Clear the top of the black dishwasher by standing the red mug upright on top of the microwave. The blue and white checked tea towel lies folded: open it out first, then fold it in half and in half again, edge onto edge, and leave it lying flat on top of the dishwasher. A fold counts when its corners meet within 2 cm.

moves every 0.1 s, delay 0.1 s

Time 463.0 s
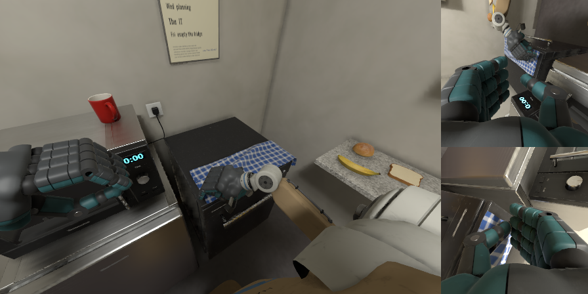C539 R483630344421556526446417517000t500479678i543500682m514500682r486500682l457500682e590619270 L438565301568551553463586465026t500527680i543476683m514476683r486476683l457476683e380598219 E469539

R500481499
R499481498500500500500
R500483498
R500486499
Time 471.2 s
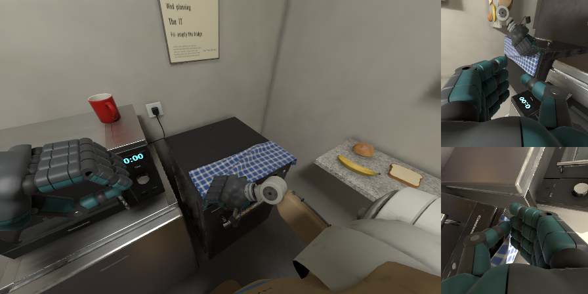C539 R487637337421556526446417517000t500479678i543500682m514500682r486500682l457500682e591619259 L438565301568551553463586465026t500527680i543476683m514476683r486476683l457476683e380598219 E469539

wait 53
R500491504
R500483510
R499478515
R498478517t500504499i500498499m500498499r500498499l500498499
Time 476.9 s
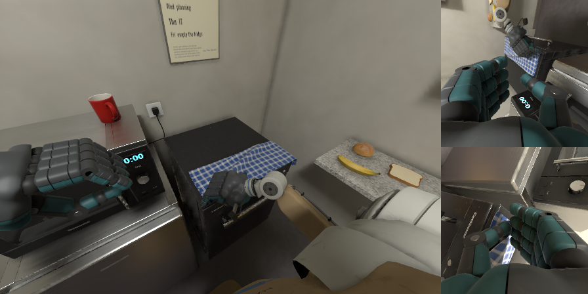C539 R486633340422556526446417517000t500479678i543500682m514500682r486500682l457500682e593618264 L438565301568551553463586465026t500527680i543476683m514476683r486476683l457476683e380598219 E469539

R496478518t500506498i500497499m500497499r500497499l500497499
R496479519t500508497i500496498m500496498r500496498l500496498
R496481521t500510496i500496498m500495498r500495498l500496498
R495484523t500512495i500495497m500495497r500495497l500495497
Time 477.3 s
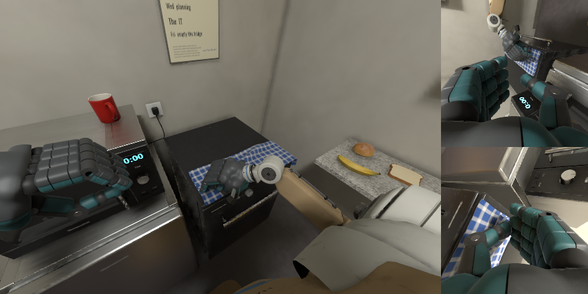C539 R485625349421556525446417517000t500479678i543500682m514500682r486500682l457500682e597613279 L438565301568551553463586465026t500527680i543476683m514476683r486476683l457476683e380598219 E469539

R494486524t500510496i500496498m500496498r500496498l500496498
R493487524t500505498i500498499m500498499r500498499l500498499
R493488524t500501500i500499500m500499500r500499500l500499500
R492491522
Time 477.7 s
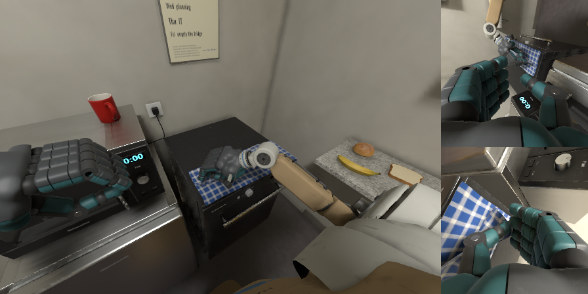C539 R482619359421556525446417517000t500480678i543499682m514500682r486500682l457499682e595610292 L438565301568551553463586465026t500527680i543476683m514476683r486476683l457476683e380598219 E469539

R492501516i500499500m500499500r500499500l500499500
R492512509
R493519504
R494520501t500503499i500499499m500499499r500499499l500499499
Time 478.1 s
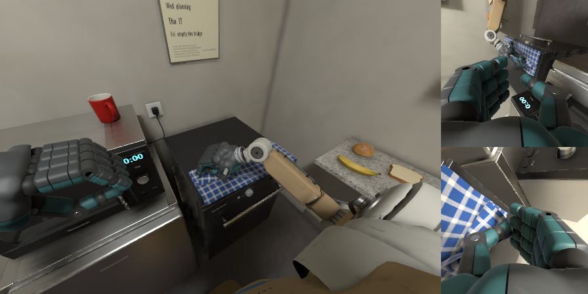C539 R478622366421556525446417517000t500479678i543500682m514500682r486500682l457500682e589612296 L438565300568551552463586465026t500527680i543476683m514476683r486476683l457476683e380598219 E469539

R496519495t500501499
R498516489
R500512484
R502509480
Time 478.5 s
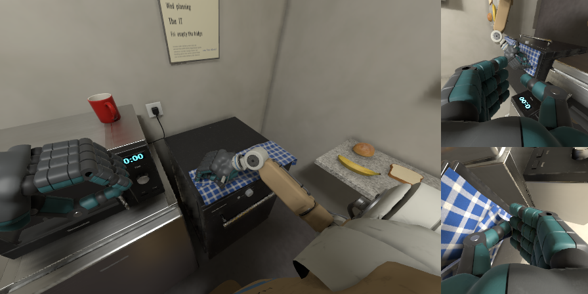C539 R477630364421556526446417517000t500479678i543500682m514500682r486500682l457500682e583617290 L438565300568551552463586465026t500527680i543476683m514476683r486476683l457476683e380598219 E469539

R504507479
R505506479
R505506482
R504505484t500502500
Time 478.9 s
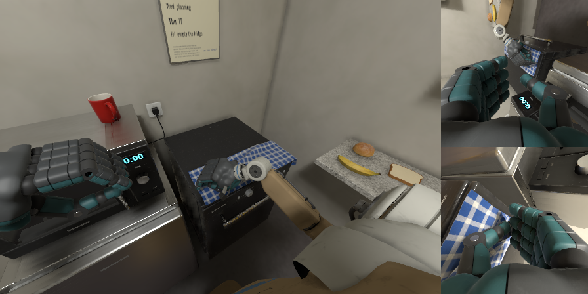C539 R479634355421556526446417517000t500479677i543500682m514500682r486500682l457500682e584620280 L438565300568551552463586465026t500527680i543476683m514476683r486476683l457476683e380598219 E469539

R503505485
R504505485
R504504485
R505504485
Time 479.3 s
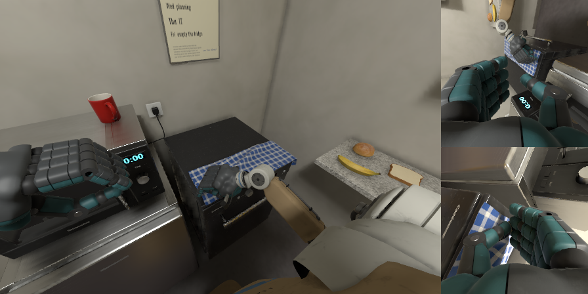C539 R480637349422556526446417517000t500479678i543500682m514500682r486500682l457500682e584622272 L438565301568551552463586465026t500527680i543476683m514476683r486476683l457476683e380598219 E469539

R505503486
R504502488
R502501493
R501500497
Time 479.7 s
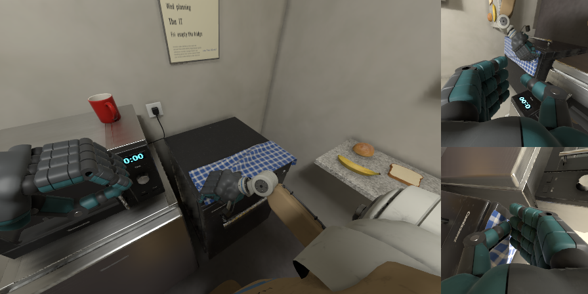C539 R482639344421556526446417517000t500479678i543500682m514500682r486500682l457500682e585622266 L438565301568551552463586465026t500527680i543476683m514476683r486476683l457476683e380598219 E469539

hold
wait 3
R501500497
R502501494
R503501492
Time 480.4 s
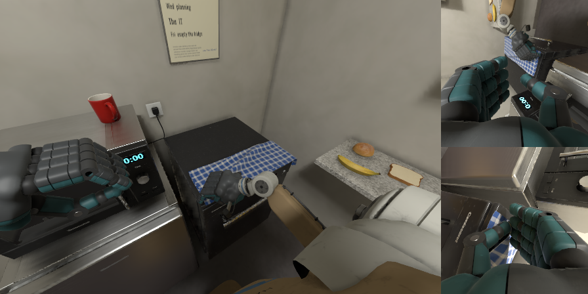C539 R482639344421556526446417517000t500479678i543500682m514500682r486500682l457500682e585622265 L438565301568551553463586465026t500527680i543476683m514476683r486476683l457476683e380598219 E469539

R503501493i500499500l500499500
R501500496t500499500i500506501m500506501r500506501l500506501
Rt500494502i500513501m500513501r500513501l500513501
R499497500t500491503i500519501m500519501r500519501l500519501
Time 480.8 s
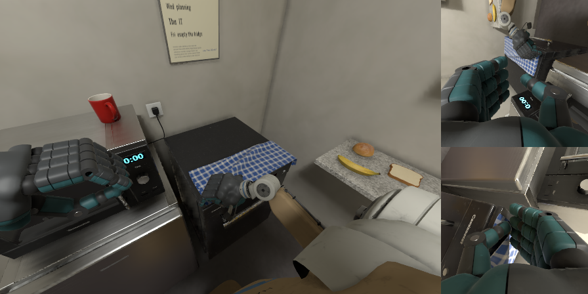C539 R483640342421556526446417517000t500479678i543501682m514501682r486501682l457501682e586622262 L438565301568551553463586465026t500527680i543476683m514476683r486476683l457476683e380598219 E469539

R499496500t500492502i500514500m500514500r500514500l500514500
R499495500t500493501i500515500m500515500r500515500l500515500
R499496500t500494501i500511501m500511501r500511501l500511501
R498496500
